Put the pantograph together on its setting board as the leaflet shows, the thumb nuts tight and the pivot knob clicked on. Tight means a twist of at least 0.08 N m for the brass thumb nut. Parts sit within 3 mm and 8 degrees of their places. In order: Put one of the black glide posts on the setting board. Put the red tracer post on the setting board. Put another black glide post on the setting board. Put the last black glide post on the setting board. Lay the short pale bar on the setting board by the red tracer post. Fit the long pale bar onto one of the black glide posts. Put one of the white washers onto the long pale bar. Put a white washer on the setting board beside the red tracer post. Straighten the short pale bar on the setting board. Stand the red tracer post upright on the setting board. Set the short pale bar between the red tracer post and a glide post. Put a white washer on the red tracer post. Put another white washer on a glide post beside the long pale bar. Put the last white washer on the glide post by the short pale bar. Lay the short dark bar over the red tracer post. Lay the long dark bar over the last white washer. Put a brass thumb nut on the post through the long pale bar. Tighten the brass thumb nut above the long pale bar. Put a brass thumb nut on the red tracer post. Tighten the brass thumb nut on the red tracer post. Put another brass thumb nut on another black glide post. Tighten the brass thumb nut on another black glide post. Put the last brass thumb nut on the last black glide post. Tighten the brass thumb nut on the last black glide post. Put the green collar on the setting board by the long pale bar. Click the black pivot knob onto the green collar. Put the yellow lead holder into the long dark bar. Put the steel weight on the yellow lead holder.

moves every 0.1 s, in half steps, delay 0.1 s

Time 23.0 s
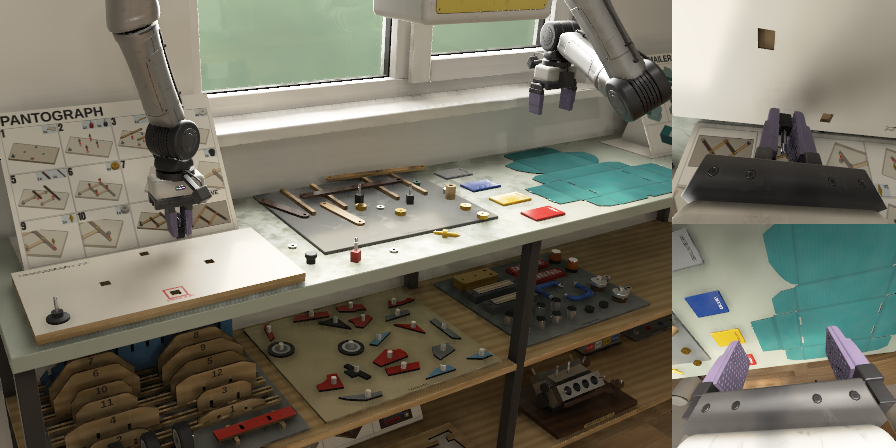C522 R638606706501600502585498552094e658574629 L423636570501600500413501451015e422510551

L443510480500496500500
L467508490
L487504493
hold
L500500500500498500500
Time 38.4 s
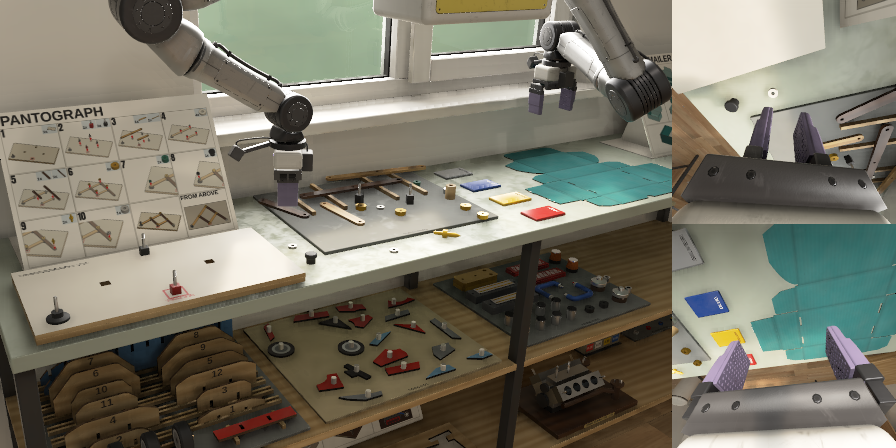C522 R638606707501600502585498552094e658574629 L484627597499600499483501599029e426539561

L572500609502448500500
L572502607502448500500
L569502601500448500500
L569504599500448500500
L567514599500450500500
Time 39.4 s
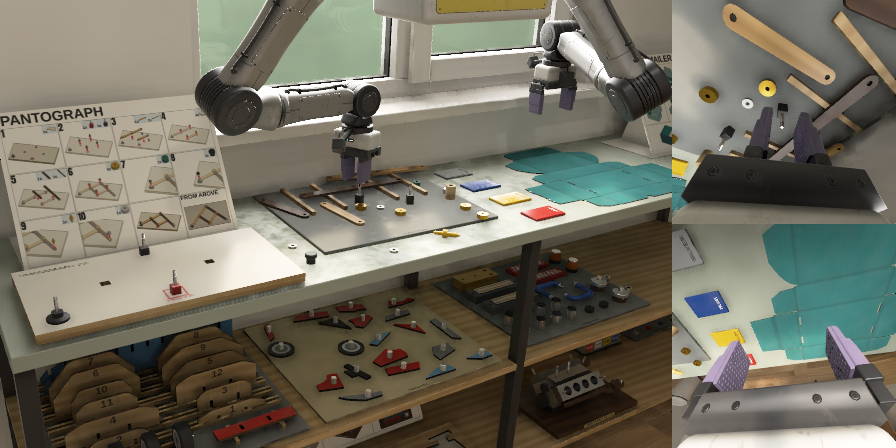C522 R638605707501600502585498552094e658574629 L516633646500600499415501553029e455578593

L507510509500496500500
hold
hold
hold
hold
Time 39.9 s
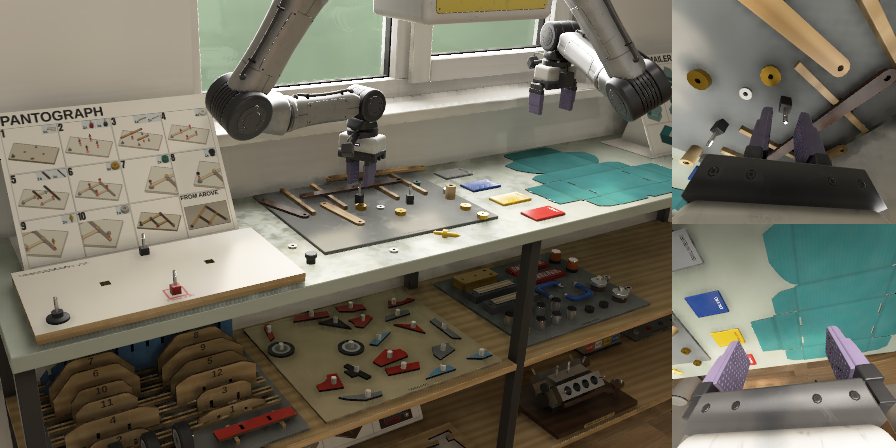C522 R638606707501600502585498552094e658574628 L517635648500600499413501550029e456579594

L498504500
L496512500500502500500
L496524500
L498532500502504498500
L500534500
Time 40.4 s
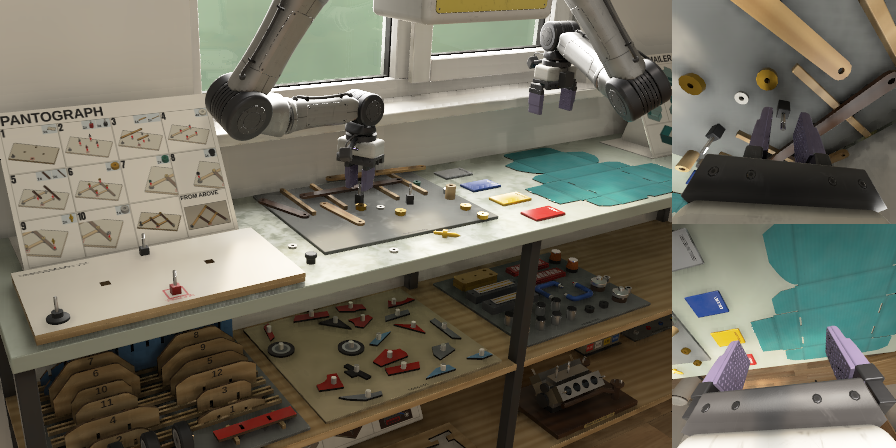C522 R638606707501600502585498552094e658574628 L517639648501600499414501552029e456579593

L500530498
L502520498
L502512498
hold
hold
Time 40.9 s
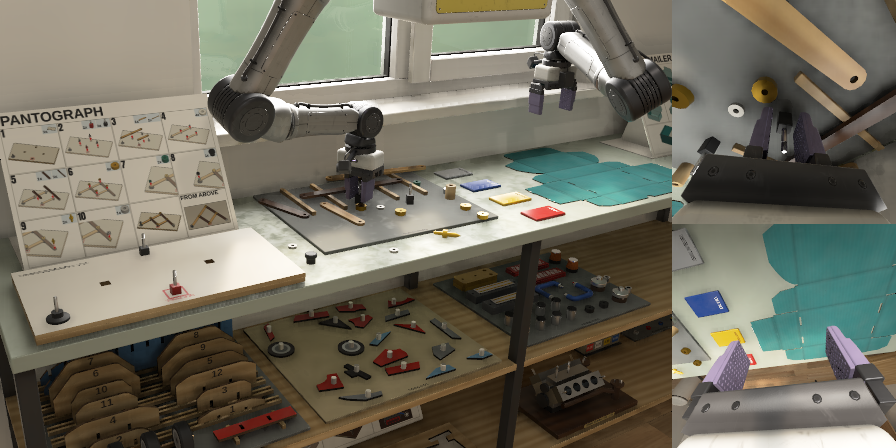C522 R638606707501600502585498552094e658574628 L517644647501600500415501552029e457580593

L500500500500500500471
hold
hold
hold
hold
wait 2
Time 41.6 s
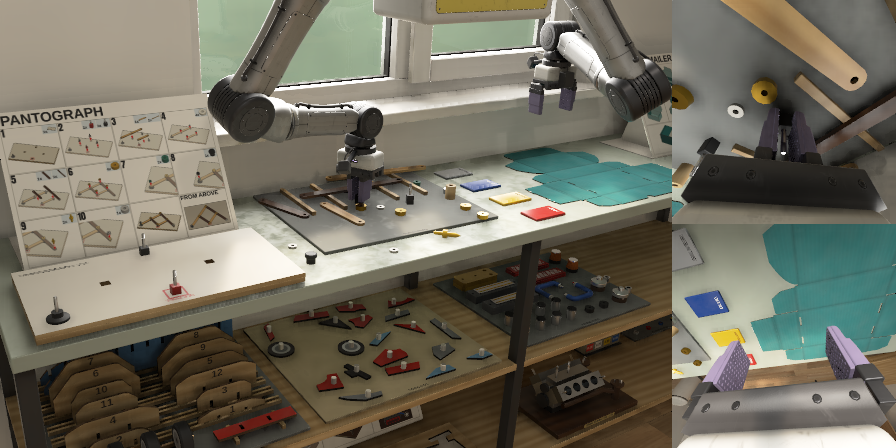C522 R638606707501600502585498552094e658574628 L517644647501600500415501552015e457580593

hold
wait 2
Le509506491
Le529516469
L502500500e547524451
Le556524446
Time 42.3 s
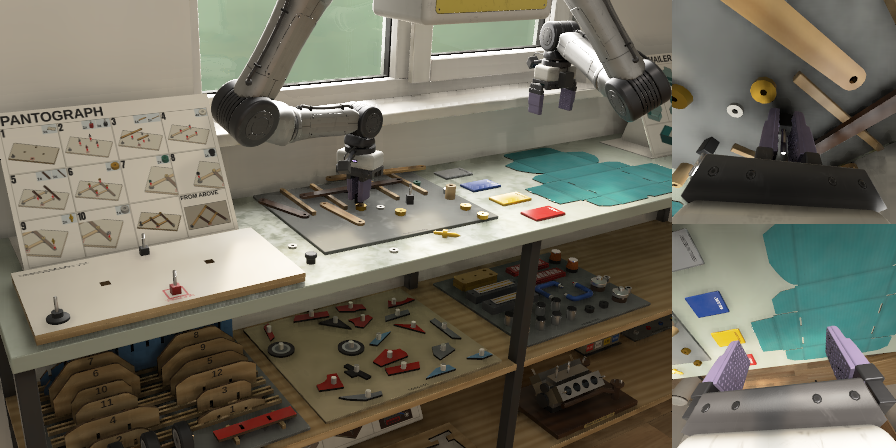C522 R638606707501600502585498552094e658574629 L517644648501600499415501552015e463582587

Le561522447
Le565520451
Le569518454
Le574516458
Le578512459
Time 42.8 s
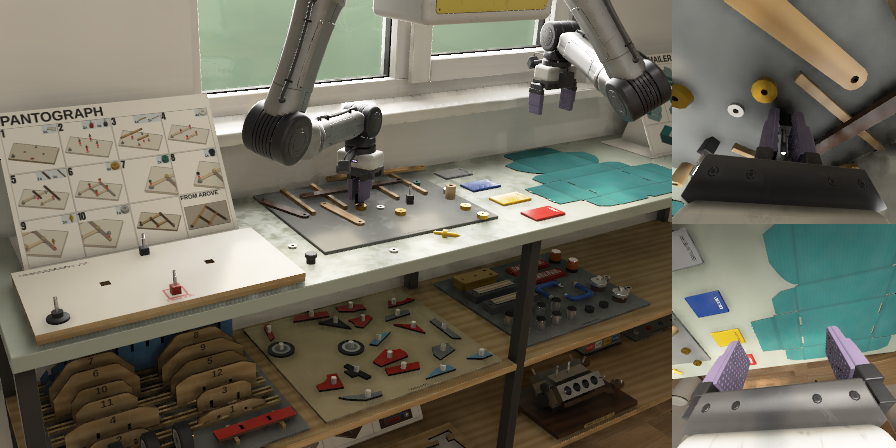C522 R638606707501600502585498552094e658574629 L517644648501600499415502552015e480587574

Le583510465
Le585508469
Le586504475
L498496496500498502500e564500481
L495490494500496502500
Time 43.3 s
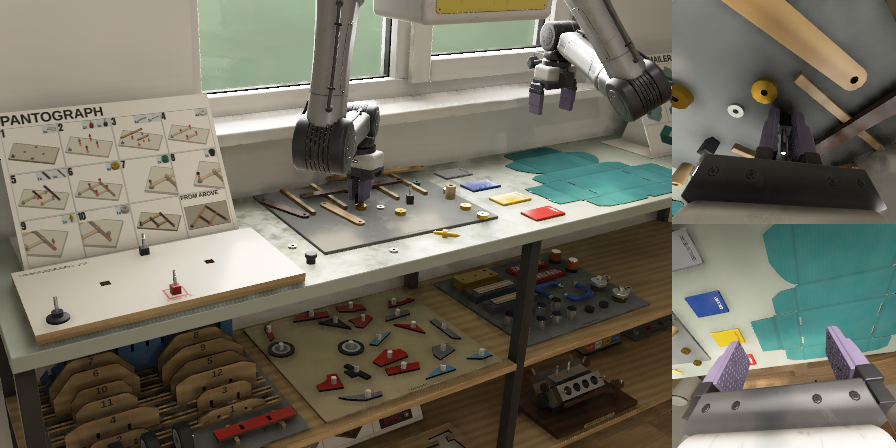C522 R638605707501600502585498552094e658574629 L517644647501600499414501552015e500589567

L484480484500488502500
L467472471500480500500
L450470449500468500500
L434472431500456500500
L421480420500446500500
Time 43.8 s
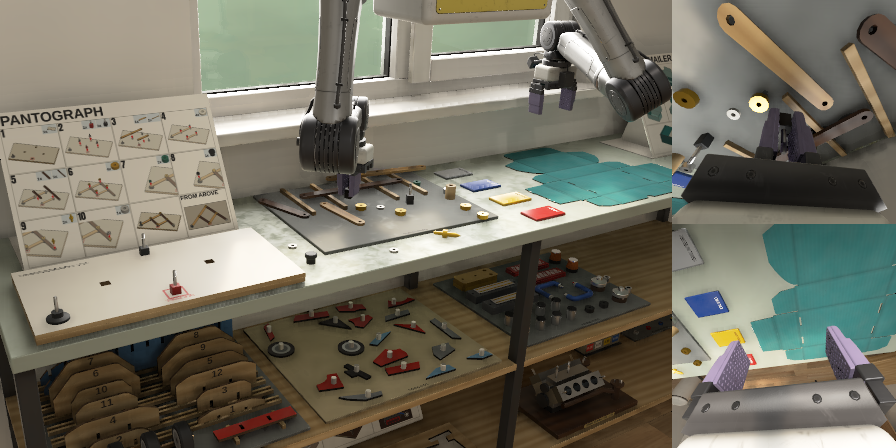C522 R638606707501600502585498552094e658574629 L507637637501600500405501531015e499585555

L412492417500442500500
L412498417498442500500e510458428
L416498415498442500500
L420498412500440502500
L420498410500440502500
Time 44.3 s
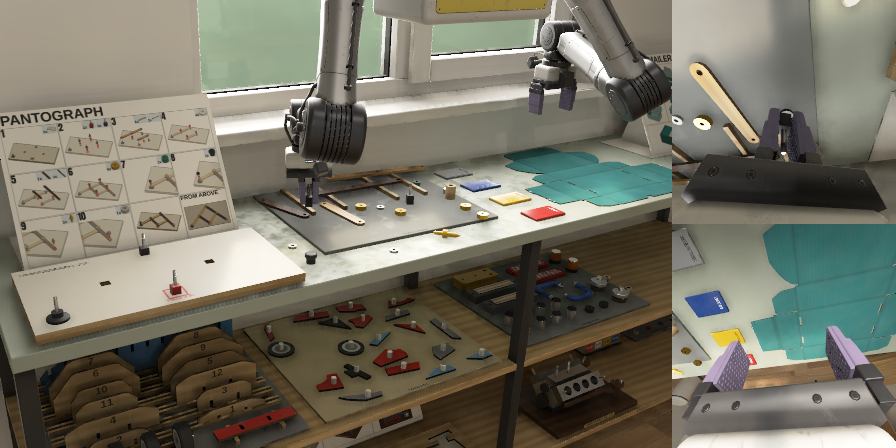C522 R638606707501600502585498552094e658574629 L484636615501600500402501478015e502573536

L418498408500440500500
L414500409498442500500
L410500411498442502500
L410500413500440502500
L410500415500440500500e515490490
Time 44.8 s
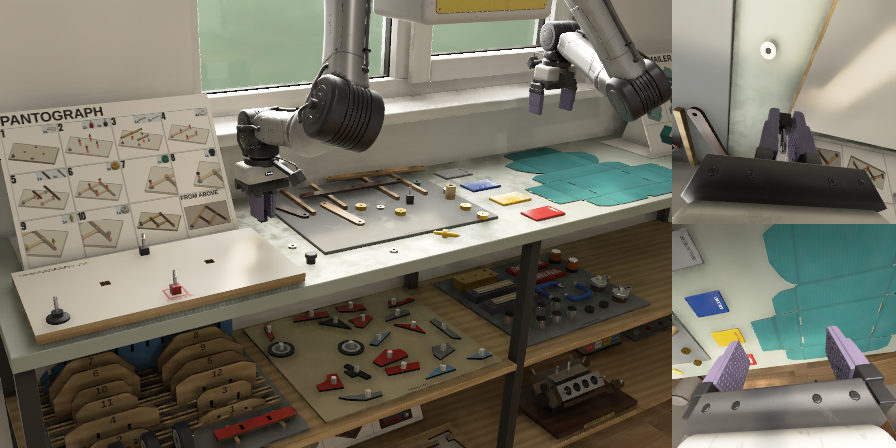C522 R638606707501600502585498552094e658574629 L461636591501600501428501431015e505564526

L412502415498440500500e510500499
L412502417498440500500e511512511
L412502415500442502500e502516516
L414502415500442502500
L414500413498442500500
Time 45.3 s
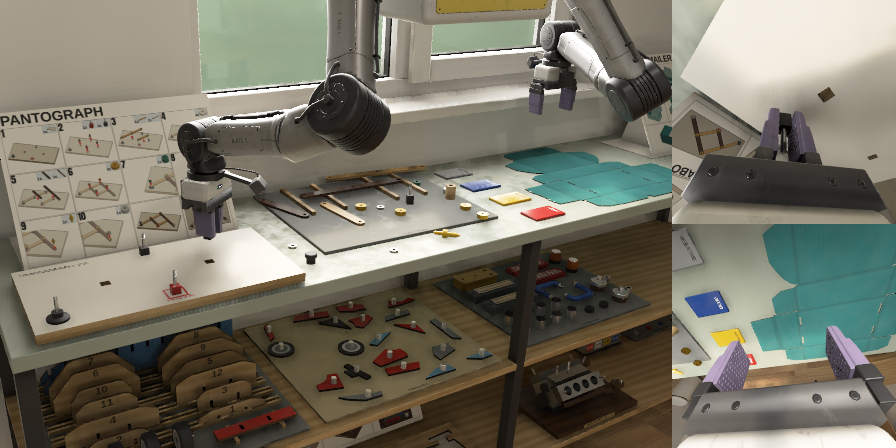C522 R638606707501600502585498552094e658574629 L438636569500600501474501403015e506566528

L414498413498440500500
L412498415498440500500
L414504415498442500500e445502508
L414508413498442502500e437500509
L423510420498448502500
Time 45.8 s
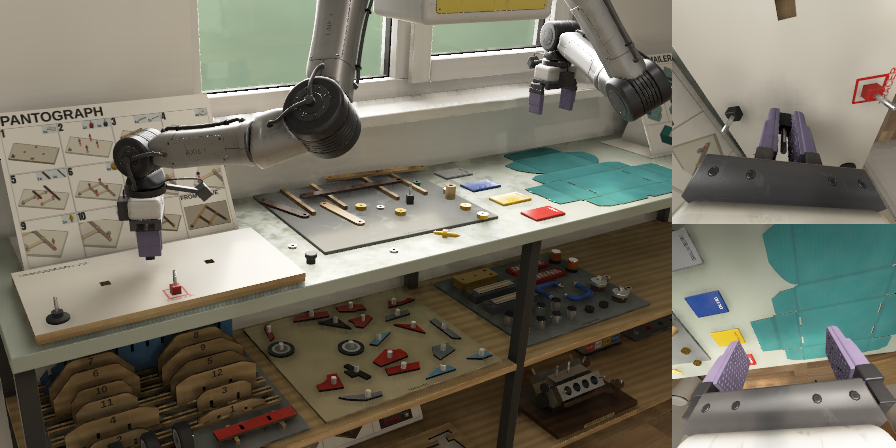C522 R638606707501600502585498552094e658574629 L415637545500600501528501404015e493568531

L438510432500456500500
L457510454500468500500
L471510475498480500500
L485506490
L496502496498498500500
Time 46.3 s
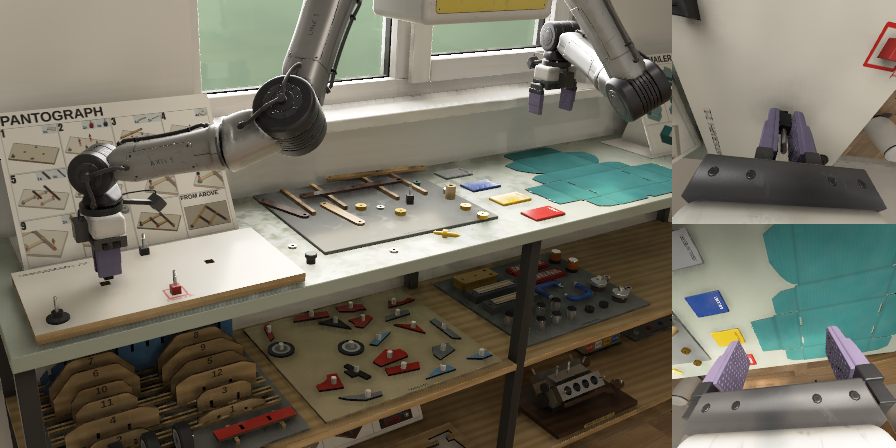C522 R638606707501600502585498552094e658574629 L405639534500600500552500414015e484568534

hold
hold
L500502502
L498504504502500500500
L499506506
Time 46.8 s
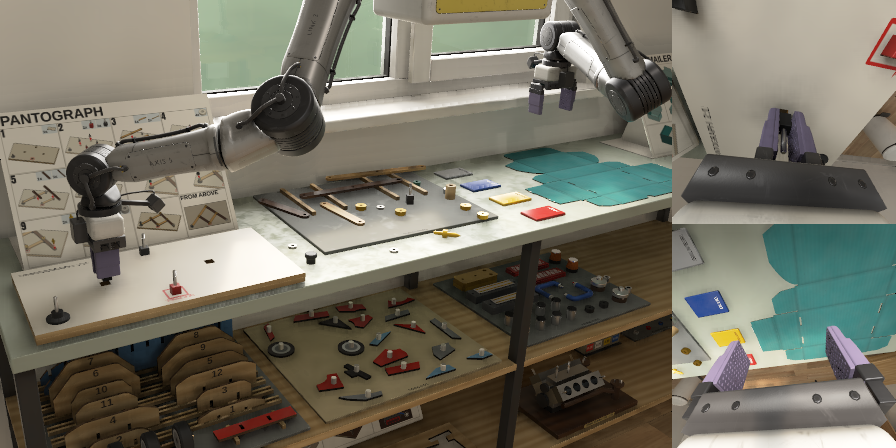C522 R638606707501600502585498552094e658574629 L405639534500600500552500414015e484569534

L498508504
L496508502
L496508500
L496508498
L498508498
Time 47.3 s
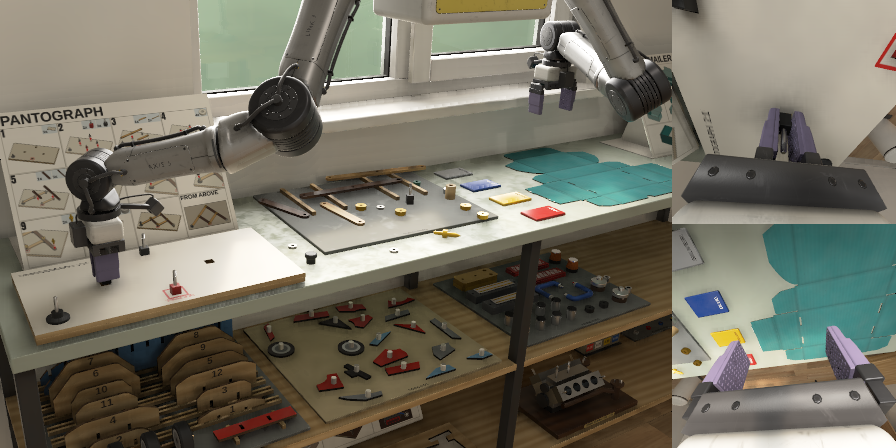C522 R638606707501600502585498552094e658574629 L404641535500600501552501414015e482569535

L500506500
L500508502
L500508500
L500506500
hold
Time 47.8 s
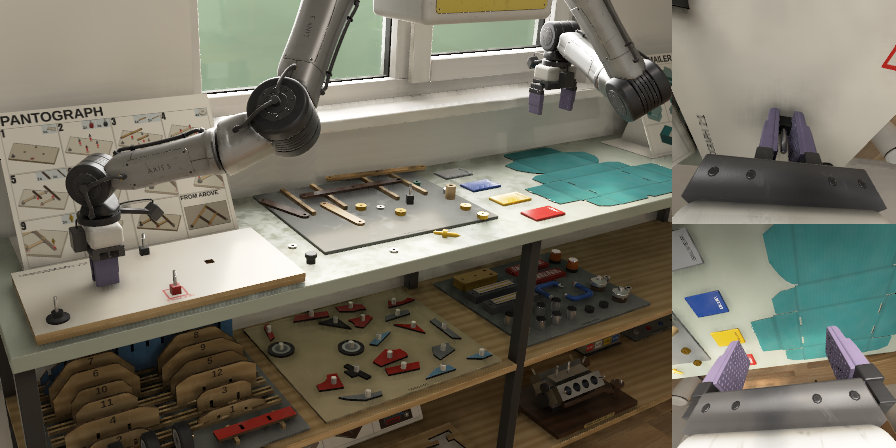C522 R638606707501600502585498552094e658574629 L404643534500600501552501414015e482570536

hold
L500500500500500500515
L500500500500500500511
hold
hold
hold
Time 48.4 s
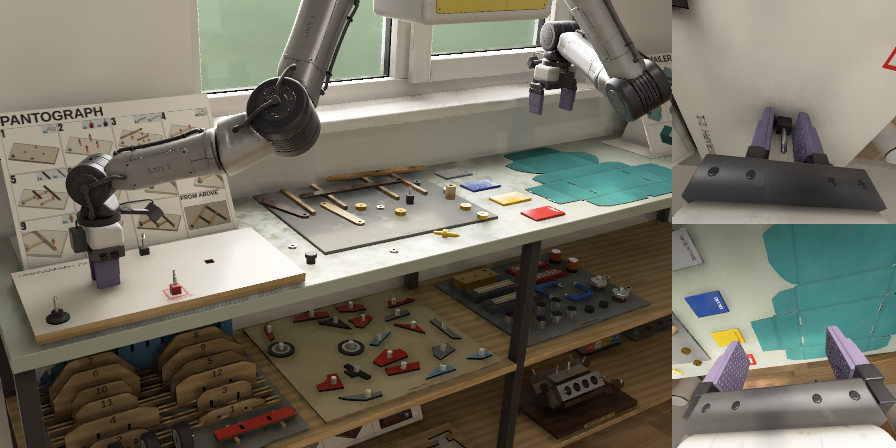C522 R638606707501600502585498552094e658574629 L404643534500600501552501414026e482570536

hold
L500498502
L502492504500502500500
L511482509500506500500
L526468519500510500500
L546460533500516500500
L568460551500524500500
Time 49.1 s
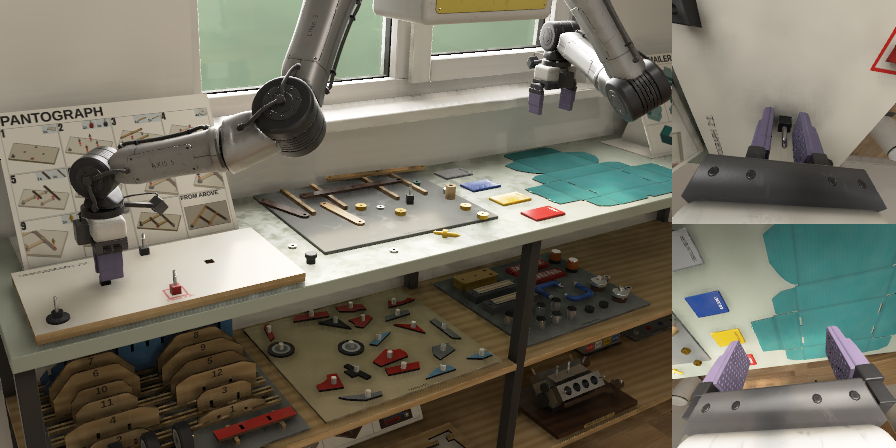C522 R637606706501600502585498552094e658574629 L408638537500600501547501412026e488569533

L583466563502532500503
L592478572502538500500
L597488578500540498500
L599496582500540498500
L603500581502540500500
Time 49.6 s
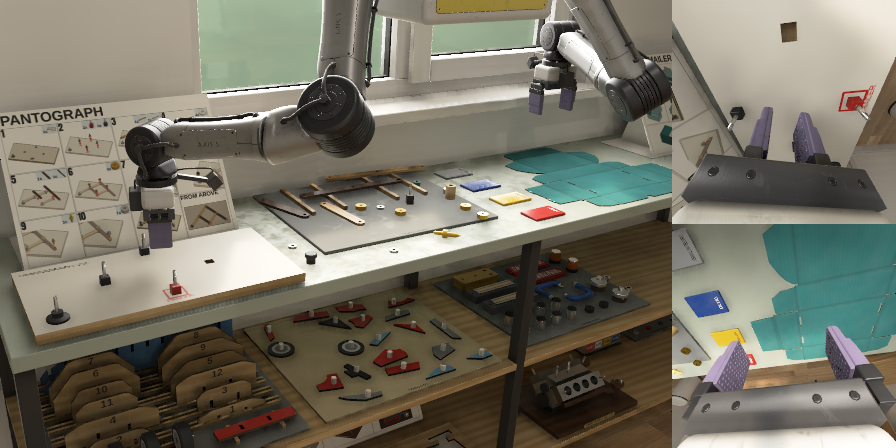C522 R638606706501600502585498552094e658574629 L430631555500600500518500402029e507567528

L607504581502542500500
L610504583500542500500
L606500583500540498500
L602498585502540498500
L600500584502540500500
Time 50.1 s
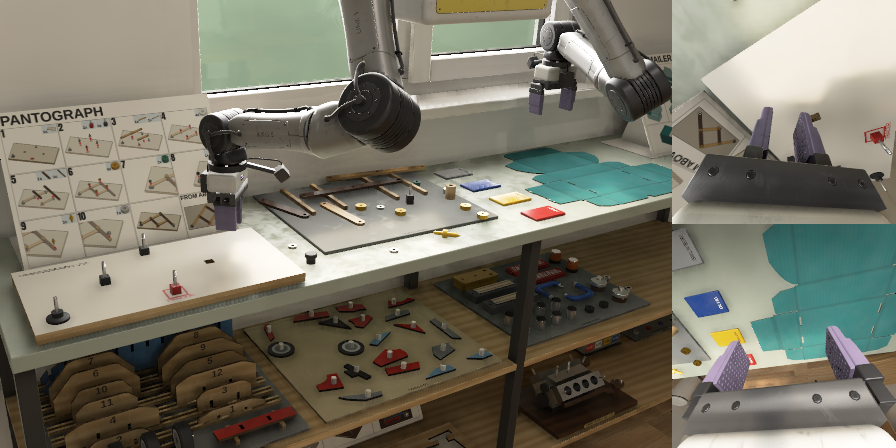C522 R638606707501600502585498552094e658574629 L457632577500600500482500402029e522565528

L602502585500540500500
L604502587500542500500
L602500585502542498500
L602502583502540498500
L599502580500540500500
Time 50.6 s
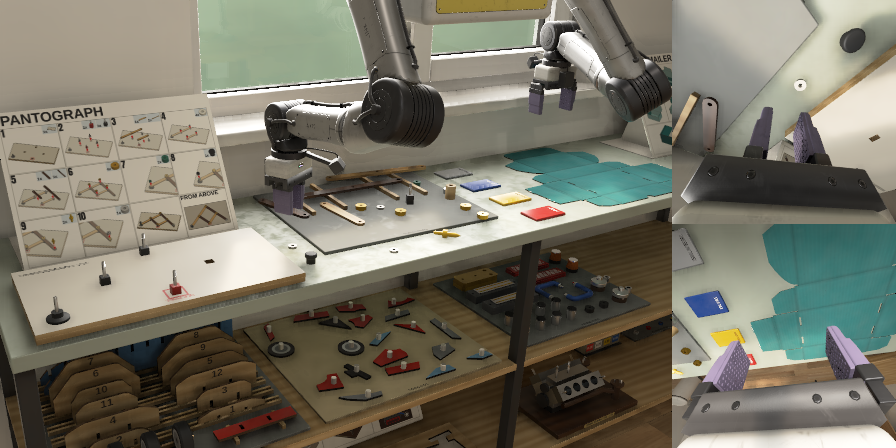C522 R638606707501600502585498552094e658574629 L484632599501600501447501415029e529567533

L601500579500540500500
L601498576500540498500
L601504578500540498500
L599508580500540500500
L597506580500540500500
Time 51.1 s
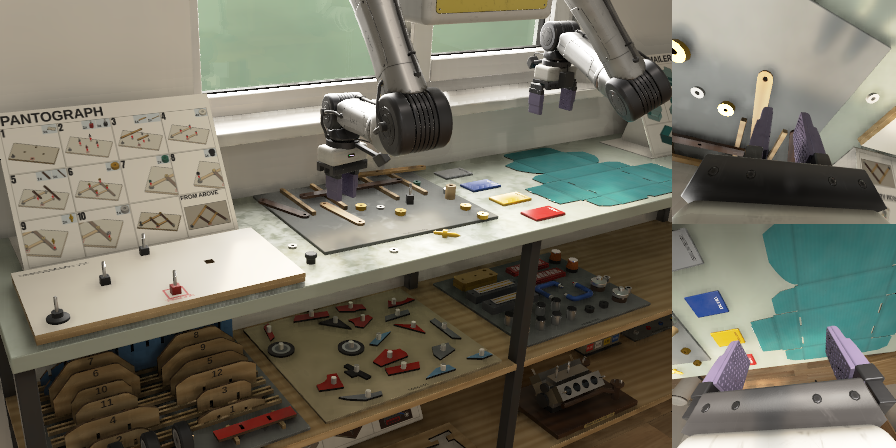C522 R638606706501600502585498552094e658574628 L511632620501600500420500440029e535573544

L597502578502540498500
L595500578502540498500
L593500578500538500500
L582502573500532500500
L567504559500526498500
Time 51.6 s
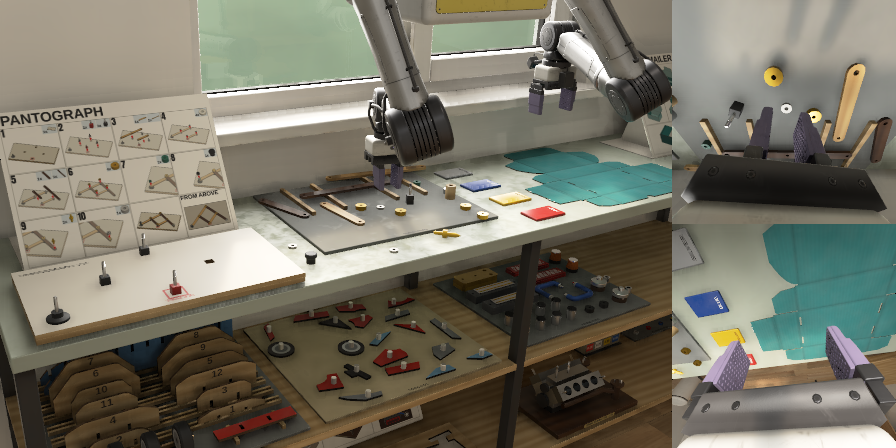C522 R638606707501600502585498552094e658574628 L536633641500600500404500472029e539580560

L546508537500518498500
L526510519500510500500
L511506507
hold
hold
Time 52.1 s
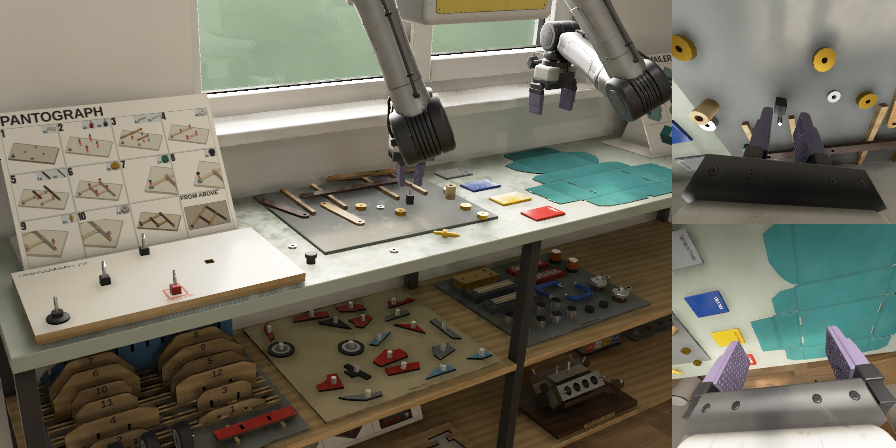C522 R638606707501600502585498552094e658574629 L545635648500600500401500483029e540582566

hold
L502506500
L504514500500502498500
L506524499
L504532500502504500500
L504536498
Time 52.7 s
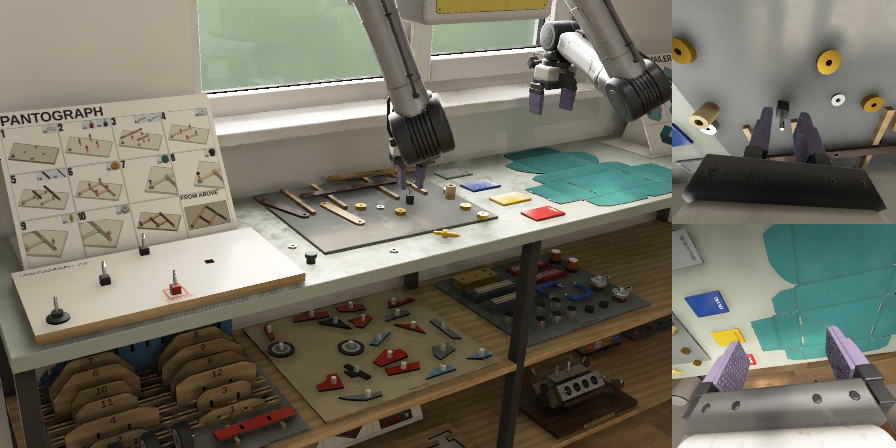C522 R638606707501600502585498552094e658574629 L546638648501600500401501484029e540582566

L502532498
L500522500
L498514502
hold
hold
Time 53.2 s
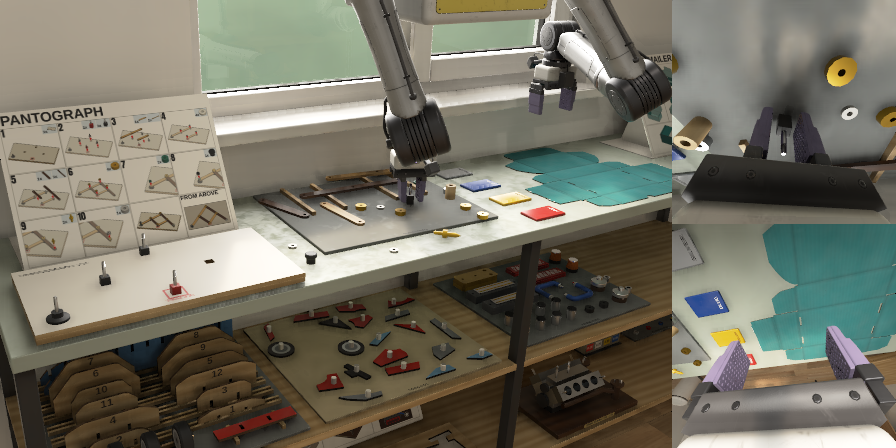C522 R638606707501600502585498552094e658574629 L546645648501600500401501485029e538583567

hold
L500500498500500500471
hold
L500500500
hold
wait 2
